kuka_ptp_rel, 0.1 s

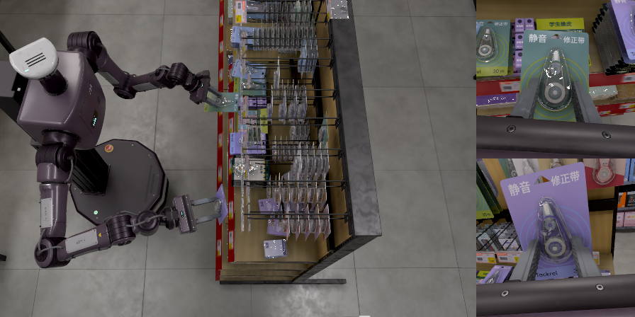R joints 19 77 9 109 -41 -1 93, 613 -358 1216, 92 35 -18, 33 -94 -11, 40. L joints 13 2 -11 123 -2 -91 10, 565 149 984, 69 -6 -72, -8 -100 1, 40. Torso joints 681. Base. Camera 689 -689 2490, -1 37 -93, 100 8 2

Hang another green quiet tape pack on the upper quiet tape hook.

R: PTP_REL {A1 0.06, A2 0.01, A3 -0.07, A4 -0.01, A5 0.01, A6 0.00, A7 0.01}
R: GRIP(33.3)
L: PTP_REL {A1 0.37, A2 -0.32, A3 -1.77, A4 1.66, A5 -0.31, A6 1.20, A7 0.19}
L: GRIP(33.8)
